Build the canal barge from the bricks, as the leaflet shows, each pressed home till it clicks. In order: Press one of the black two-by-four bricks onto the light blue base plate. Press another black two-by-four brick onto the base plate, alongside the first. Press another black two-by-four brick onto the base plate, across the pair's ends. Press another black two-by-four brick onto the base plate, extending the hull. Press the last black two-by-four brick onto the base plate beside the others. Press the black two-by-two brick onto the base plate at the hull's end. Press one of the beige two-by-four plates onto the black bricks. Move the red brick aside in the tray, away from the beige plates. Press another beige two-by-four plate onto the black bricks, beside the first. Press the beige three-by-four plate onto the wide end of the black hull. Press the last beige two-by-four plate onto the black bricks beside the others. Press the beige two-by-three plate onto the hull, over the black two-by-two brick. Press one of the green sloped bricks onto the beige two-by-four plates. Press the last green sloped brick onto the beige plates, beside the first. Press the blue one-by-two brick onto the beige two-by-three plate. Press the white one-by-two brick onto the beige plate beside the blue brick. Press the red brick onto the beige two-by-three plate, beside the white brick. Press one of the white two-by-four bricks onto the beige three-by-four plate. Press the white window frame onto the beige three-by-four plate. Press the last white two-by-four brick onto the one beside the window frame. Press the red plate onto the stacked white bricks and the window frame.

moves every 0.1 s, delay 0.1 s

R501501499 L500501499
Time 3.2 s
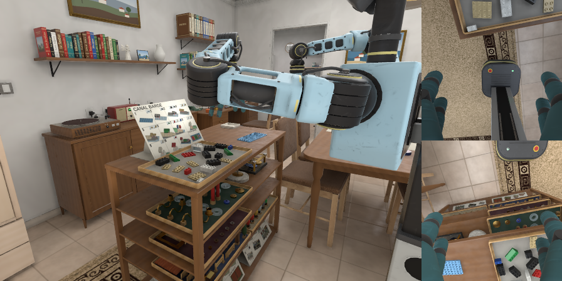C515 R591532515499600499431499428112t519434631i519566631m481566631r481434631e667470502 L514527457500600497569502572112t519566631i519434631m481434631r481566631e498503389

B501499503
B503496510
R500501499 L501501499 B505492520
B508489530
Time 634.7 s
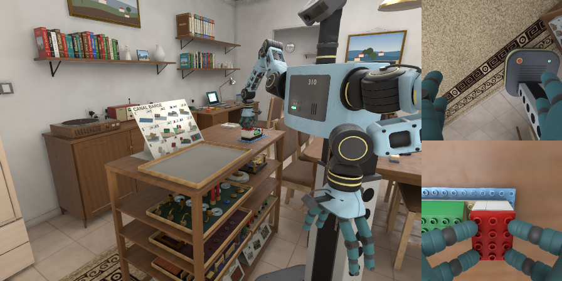C515 R557584614502600497437498422029t519479608i519524610m481522609r481479609e574470567 L567583357503600499471502596112t519566631i519434631m481434631r481566631e633509335

R499510498i500497499m500495498r500503499
R499511498t500503499i500497499m500494498r500504499
R499512498r500504499
R500513498t500503499i500496499m500494497r500505498
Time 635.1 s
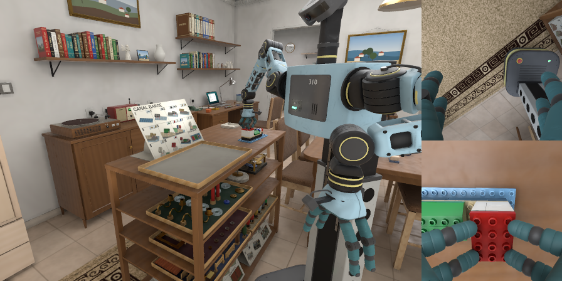C515 R557585614501600497437499422029t519479608i519523608m481522609r481478608e574471567 L567583356503600499471502596112t519566631i519434631m481434631r481566631e633509335

R500514498
Rm500494498
R499514498
hold
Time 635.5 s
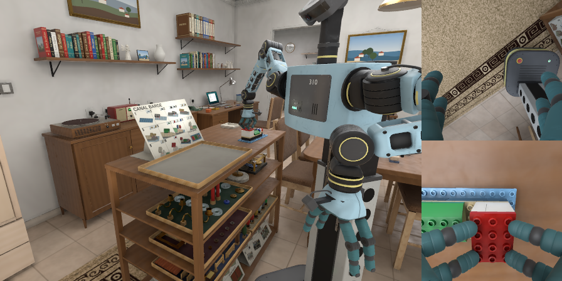C515 R557586614501600497437499422029t519479607i519524608m481522608r481478607e574472568 L567583356503600499471502596112t519566631i519434631m481434631r481566631e633509335

R499513498
R499514498
hold
hold
R499515498
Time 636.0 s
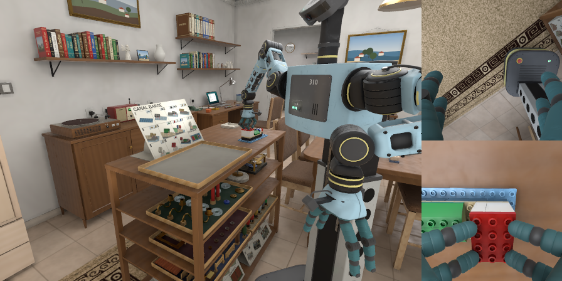C515 R557586614502600497437499422029t519479607i519524608m481522607r481478607e574472568 L567583356503600499471502596112t519566631i519434631m481434631r481566631e633509335

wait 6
R499504500
R499506499t500502500i500497500m500495499r500504499
R499504499t500501500i500499500m500498500r500501500
R499501499t500499500i500501500m500501500r500499500
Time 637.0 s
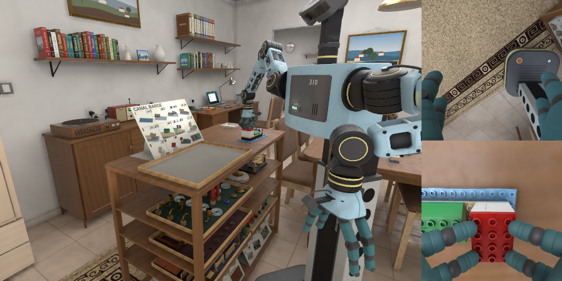C515 R557586614502600497437499422029t519479607i519524608m481522608r481478607e574472568 L567583356503600499471502596112t519566631i519434631m481434631r481566631e633510335

R499500499t500498501i500502501m500502501r500498501
R499499498
R499497497t500498501r500498501
R499496497
